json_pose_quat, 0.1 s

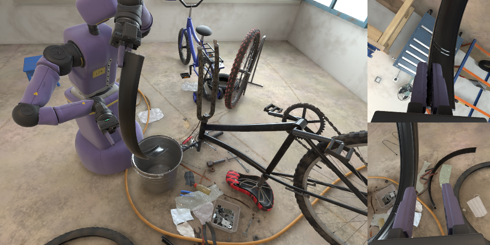R 451 -193 589, 92 -24 -32, -26 -97 -2, 31. L 523 -159 904, 44 -63 -64, 51 76 -41, 5. Camera 941 -456 1158, -43 59 -68, 79 61 3
{"right": {"position": [0.451, -0.193, 0.589], "rotation": [0.067, 0.803, -0.112, 0.581], "gripper": 0.031}, "left": {"position": [0.523, -0.159, 0.904], "rotation": [0.307, 0.184, 0.886, -0.294], "gripper": 0.005}}

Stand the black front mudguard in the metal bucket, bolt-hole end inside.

{"right": {"position": [0.446, -0.205, 0.580], "rotation": [0.054, 0.837, -0.053, 0.541], "gripper": 0.036}, "left": {"position": [0.523, -0.159, 0.905], "rotation": [0.308, 0.184, 0.886, -0.294], "gripper": 0.000}}
